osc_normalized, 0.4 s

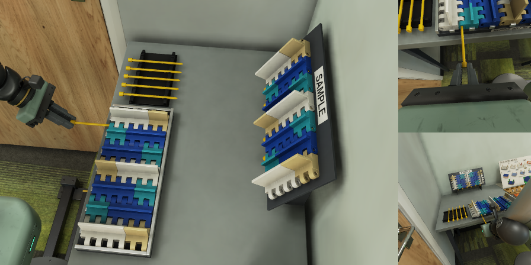R 175 414 842, 64 0 -77, 0 -100 1, 11. Base. Camera 570 -123 1695, -5 53 -84, 99 10 0

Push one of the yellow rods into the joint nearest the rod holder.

[0.399, 0.001, -0.002, 0.000, 0.000, 0.000, 1.00, 0.000, 0.000, 0.000]
